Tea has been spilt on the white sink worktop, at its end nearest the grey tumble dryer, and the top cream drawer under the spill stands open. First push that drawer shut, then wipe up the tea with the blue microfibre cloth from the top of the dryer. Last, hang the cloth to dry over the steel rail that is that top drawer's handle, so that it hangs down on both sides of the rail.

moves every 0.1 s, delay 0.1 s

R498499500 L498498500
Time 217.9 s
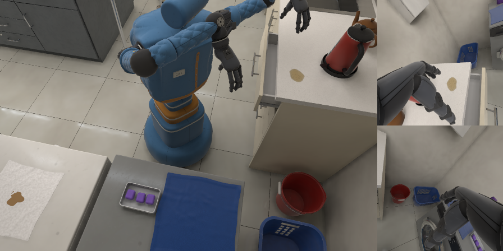C558 R539686430500600500554500416096t517487622i529606624m506607625r482607621e459644407 L617681512500600500446500584096t517513622i529394623m506393625r482393621e602693581

R498497501 L498496501
R498492502e502498500 L498491501e502496497
R498485502e502493500 L498485502e502490497
R498479501e501488501 L497479502e501483499
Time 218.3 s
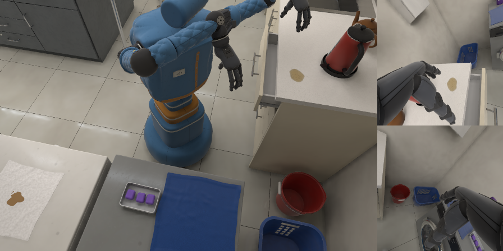C558 R539683430500600500554500416096t517487622i529606624m506607625r482607621e459644407 L617679512500600500446500584096t517513622i529394623m506393625r482393621e603692580

R497475501499500499500e500485503 L497475501e501479498
R498475501e500485503 L498475500500500499500e502478497
R499477500500500500500e500484503 L499477500e500479499
R499478500e499482504 L499477500e499478501
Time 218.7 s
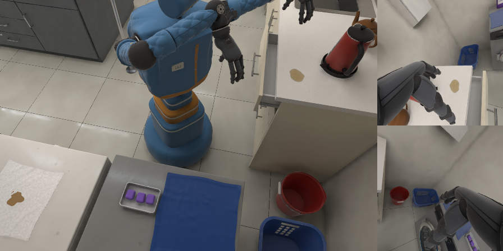C558 R538672431500600500554500416096t517487622i529606624m506607625r482607621e459635409 L617668512500600500446501584096t517513622i529394623m506393625r482393621e603681579

R498478500e499483504 L498478500e499478501
R498482500e499485502 L498481500e499481502
R498480500e500484502 L499479500e499480502
R498478500e499482503 L499477500e498477503
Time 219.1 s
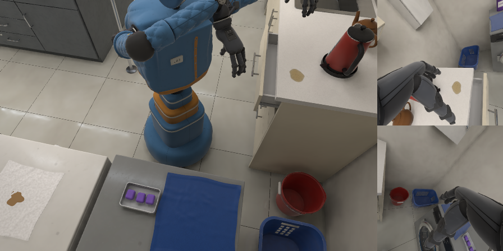C558 R538663431500600500554500416096t517487622i529606624m506607625r482607621e458628410 L617659512500600500446500584096t517513622i529394623m506393625r482393621e603671580

R498479501e499482503 L498478500e498478503
R499479500e500483503 L498479500e499479502
R499479499e500483503 L498479500e499479502
R499480500e500483502 L498480500e499479502
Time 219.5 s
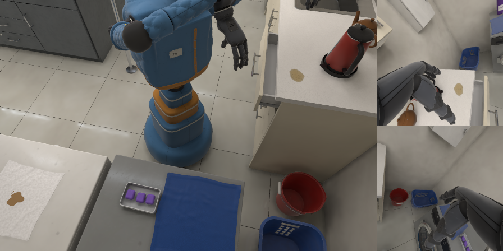C558 R538654431500600500554500416096t517487622i529606624m506607625r482607621e458619412 L617650512500600500446500584096t517513622i529394623m506393625r482393621e602661581

R498479500e500482502 L499478500500500500500e499478502
R498479500e500482502 L499478500e499478502
R498484499e500484501 L498483500e498482502
R499490499501500500500e501490500 L498490500500500500500e499489502
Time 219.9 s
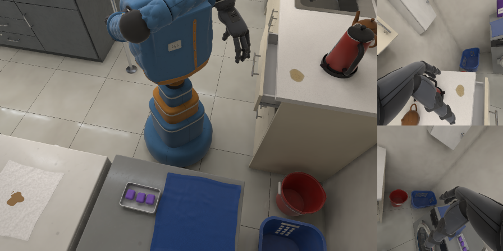C558 R538646430500600500554500416096t517487622i529606624m506607625r482607621e457612412 L617642512500600500446500584096t517513622i529394623m506393625r482393621e601652582

Re502498499 L499496499e500496500
hold
hold
hold
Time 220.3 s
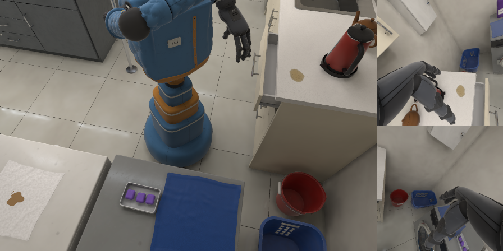C558 R539646430500600501554501416096t517487622i529606624m506607625r482607621e457611412 L618641511500600500446500584096t517513622i529394623m506393625r482393621e601651582

hold
hold
L498499500
L500501499
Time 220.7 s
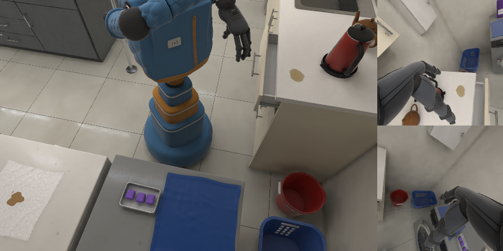C558 R539645430500600500554500416096t517487622i529606624m506607625r482607621e457611412 L617641512500600500446500584096t517513622i529394623m506393625r482393621e601651582

L501505497501499500500
L502509495
L503512494501499499500
L504515492502499499500
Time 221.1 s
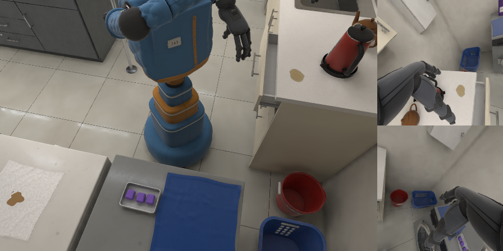C558 R539645430500600500554500416096t517487622i529606624m506607625r482607621e457611412 L619645510500600501445499583096t517513622i529394623m506393625r482393621e601653582

L504518490503499499500
Re501501500 L504521489e502509496
L504525488502500498500e502512495
L503527486503500498500e502511496
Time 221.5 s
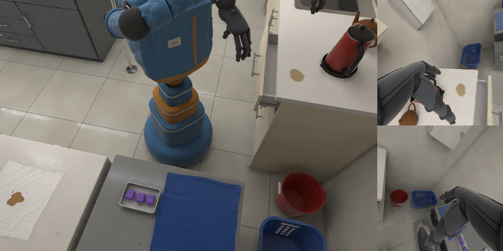C558 R539645430500600500554500416096t517487622i529606624m506607625r482607621e457611412 L622656505502600505444497583096t517513622i529394623m506393625r482393621e602657581

L501531485503501498500e501509496
L500533483503502498500e501511497
L498535483503503498500e502513493
L495536482502504497500e501515495
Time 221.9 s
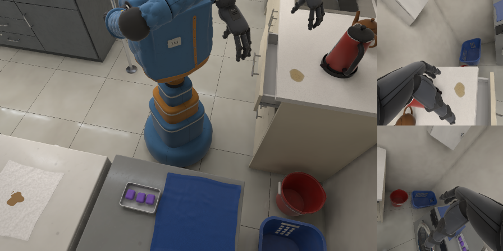C558 R539645430500600500554500416096t517487622i529606624m506607625r482607621e457611412 L623669498504599510446494584096t517513622i529394623m506393625r482393621e602660579

L491537481502505497500e501515494
L488538481502506497500e501515493
L485538480502507497500e502515491
L481537480501508498500
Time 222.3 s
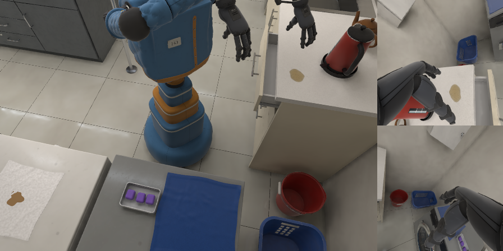C558 R539645430500600500554500416096t517487622i529606624m506607625r482607621e457611412 L620686490509599514452492588096t517513622i529394623m506393625r482393621e603666577

L478536480500509498500
L474535481500510498500e500514491
L471533482500511498500e500513490
L469531484499511498500e500512490
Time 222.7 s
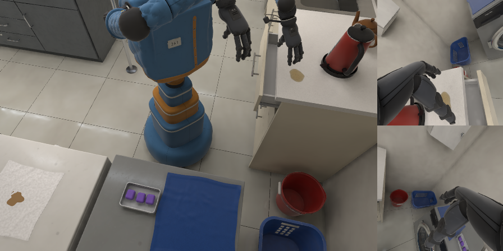C558 R539645430500600500554500416096t517487622i529606624m506607625r482607621e457611412 L609705480515598513467492594096t517513622i529394623m506393625r482393621e603674571

L467529485499512499500e500512490
L466526486499512499500e501510490
L465523488498512500500e500511490
L465520490498511500500e500511491
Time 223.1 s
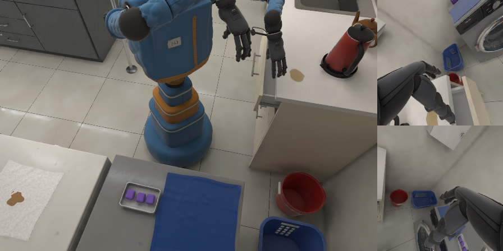C558 R539645430500600500554500416096t517487622i529606624m506607625r482607621e457611412 L596716474518598509483494598096t517513622i529394623m506393625r482393621e604677568

L466517492498511500500e500509491
L467515494498510501500e500507492
L469513495498509501500e500507493
L472510496498509501500e499506493
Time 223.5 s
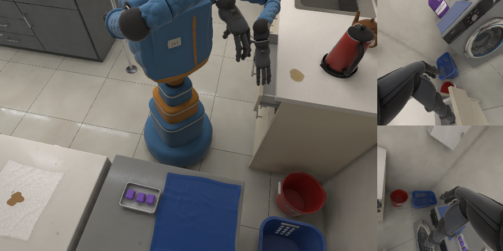C558 R539645430500600500554500416096t517487622i529606624m506607625r482607621e457611412 L580725470519598503500497600096t517513622i529394623m506393625r482393621e604682563

L476508498498508501500e500504495
L479506499498506501500e500503496
L483504500499505501500e500503496
L487502500499504501500e500501496
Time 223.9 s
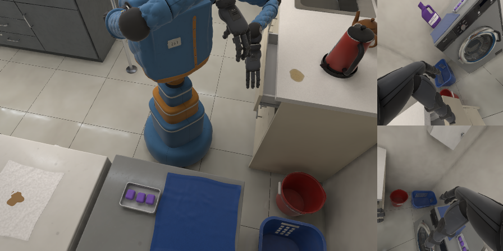C558 R539645430500600500554500416096t517487622i529606624m506607625r482607621e457611412 L571728469517598499511499599096t517513622i529394623m506393625r482393621e603684562

L491501500
L496499500500501500500
L498499501
hold
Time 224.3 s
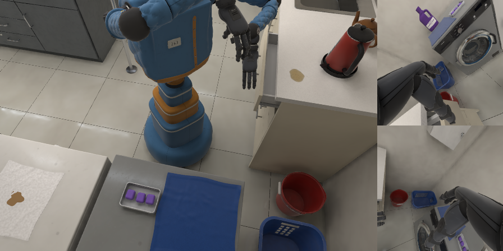C558 R539645430500600500554500416096t517487622i529606624m506607625r482607621e457611412 L569729468517599498513500599096t517513622i529394623m506393625r482393621e604684561

hold
hold
hold
hold
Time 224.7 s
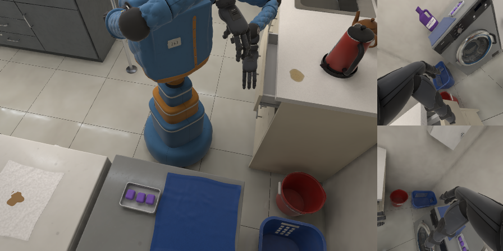C558 R539645430500600500554500416096t517487622i529606624m506607625r482607621e457611412 L569729469517599498513500599096t517513622i529394623m506393625r482393621e604684561

L498498500
hold
hold
R497501498500501500500 L498501503
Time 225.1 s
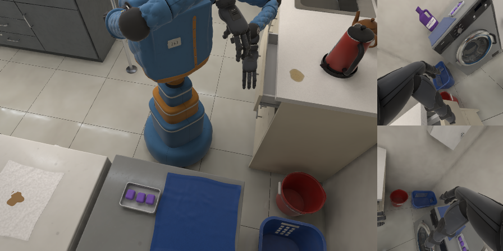C558 R539645430500600500554500416096t517487622i529606624m506607625r482607621e457611412 L569729468517599498513500599096t517513622i529394623m506393625r482393621e604684561

R490510488499507499500t500503501i500498501m500499500r500499500e491498497 L500517512499502497500
R482520477499514499500t500507502i500496501m500498500r500498500e482496494 L503534522499504495500
R478523472500517498500t500502501i500499500m500499500e482502491 L503542526499505493500
R478524471500517498500t500507502i500496501m500496500r500498500 L502543524498505492500t500498501i500502501m500503500r500503500
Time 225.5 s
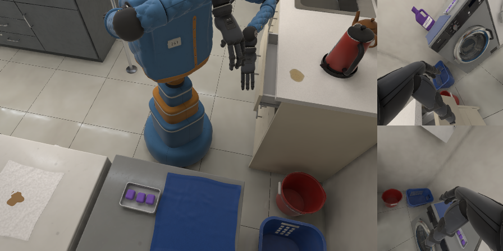C558 R533653422502600500539499408096t517492623i529603624m506606625r482605621e451611410 L571741476523597496518500598096t517513622i529394623m506393625r482393621e602682569

R478525470500517499500t500499500i500501500m500498500 L502544518498503489500t500492502i499508501m500508500r501508500
R479525471500517499500i500499501m500498500r500498500 L502545513497502486500t500489501i499511501m500512500r501512500
R479524471499517499500t500498499m500499500 L501546509496501485500t500489501i499512500m500512500r501512500
R478524471499517499500t500501500i500498500m500498500r500498500 L500542507497500485500t500488500i499511500m500512500r501512500
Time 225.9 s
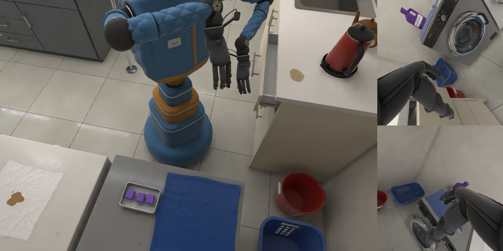C558 R524664408503600499513498401094t517492623i529602625m506603625r482603621e446616404 L573762482541591491521501598080t517502624i528406625m506405625r483405621e595691574

R478524472499517499500t500504501i500496501m500498500 L499525504498500490500t500488500i499512500m500512500r501512500
R478524471499516499500t500501500i500498500m500497500r500498500 L499507501499500496500t500496500i500502500m500501500r501506500
R479524471500517499500m500498500r500498500 Lt500486500i499508500m500504500r500505500
R479525471500517498500t500501500i500499500m500498500r500498500 Lt500497500i500503500m500504500
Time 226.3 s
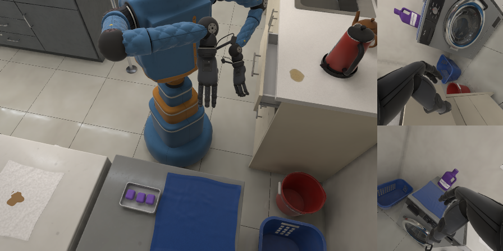C558 R516674397505600497491498400089t517494624i528599625m506601624r483601621e442621401 L573768483549587489521500598063t517493624i527414625m506413625r484415621e591696575

R479525471499517498500t500504501r500498500 Lt500493500i500505500m500504500
R479524472499517499500t500502500i500499500m500498500r500498500 Lt501482497i499511499m500508499
R479524472499516499500t500503500m500499500r500498500 Lt500502500i500499500m500501500
R479524471499517499500t500508501i500496501m500497500r500497500
